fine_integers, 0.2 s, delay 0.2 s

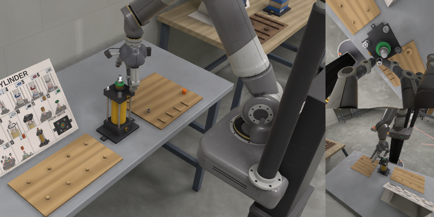R 559 1 219, -1 0 -100, 80 -60 0, 18, tips 0 -23 176, 30 123 158, 0 19 178, -30 117 164. Base. Camera -253 967 1101, 44 -65 -62, -78 -62 10
55919,78,21874,-28071,-14041,71,1825,0,-2296,17585,3034,12298,15806,0,1859,17789,-3034,11656,16404,0,0,0

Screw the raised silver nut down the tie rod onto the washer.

55939,101,21921,-24072,-20121,54,0,0,-1619,17587,3034,12491,15712,0,1366,17789,-3034,12442,15715,0,-6,0
